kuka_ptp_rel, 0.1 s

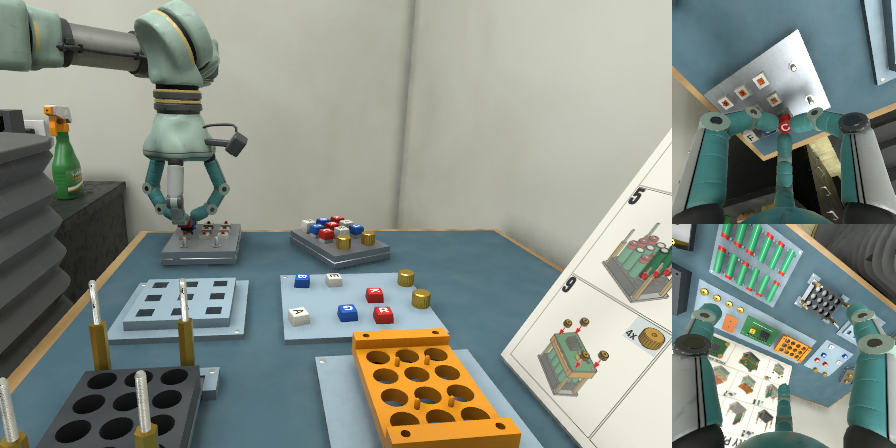R joints 120 53 -89 105 -119 140 92, 419 -292 1076, 0 0 -100, 0 100 0, 142, tips 0 -82 147, 71 41 147, -71 41 147. L joints 87 48 -87 138 -128 112 -37, 340 191 845, 0 0 -100, 0 -100 0, 15, tips 0 16 132, 14 -7 133, -14 -7 133. Torso joints 264. Camera 456 -429 1025, 15 95 -28, 99 -15 4

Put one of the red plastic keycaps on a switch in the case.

L: PTP_REL {A1 -0.37, A2 -0.01, A3 -0.21, A4 0.03, A5 -0.43, A6 -0.20, A7 0.14}
L: GRIP(0.5)
L: SET_index({index_x -1.0, index_y 0.0, index_z 0.0})
